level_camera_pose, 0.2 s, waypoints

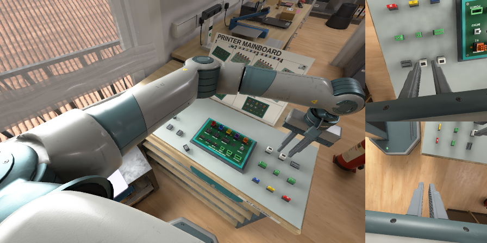R 430 337 32, 0 100 0, 58 0 81, 13. L 372 515 283, -1 100 0, -81 -1 58, 26. Base. Camera 1424, 0 78 63, 100 0 0
R608584258500600500558500581013 L593629321499600500419499558026 B500500500

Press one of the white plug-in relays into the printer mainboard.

R607584258 L595632320500600500419500558026
